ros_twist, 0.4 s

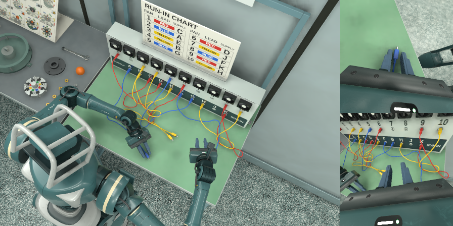R 419 -407 210, 75 39 -53, 46 -89 0, 24. L 308 -190 17, -33 -62 -71, -88 47 0, 22. Base. Camera -130 -476 1593, 39 16 -90, 47 -88 4

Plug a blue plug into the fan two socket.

right_twist: {linear: {x: 0.000, y: 0.000, z: 0.000}, angular: {x: 0.00, y: 0.00, z: 0.00}}
right_gripper: {position: 0.024}
left_twist: {linear: {x: 0.000, y: -0.002, z: -0.002}, angular: {x: 0.00, y: 0.01, z: 0.00}}
left_gripper: {position: 0.000}
cmd_vel: {linear: {x: 0.000, y: 0.000}, angular: {z: 0.000}}
